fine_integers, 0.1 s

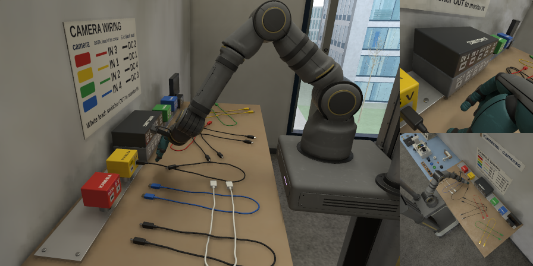R 555 -6 74, 46 6 -88, 22 -97 5, 17, tips 13 18 104, 13 59 105, 5 36 62. Base. Camera 315 737 495, 13 -90 -41, -99 -14 1
55510,-634,7371,-30195,-3612,-7567,1710,1262,1827,10421,1312,5949,10505,549,3645,6202,0,0,0

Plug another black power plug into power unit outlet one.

52589,-4247,5161,-28808,-6270,-7549,1688,1265,1864,10402,1310,5941,10502,548,3651,6219,-8,-2,-1
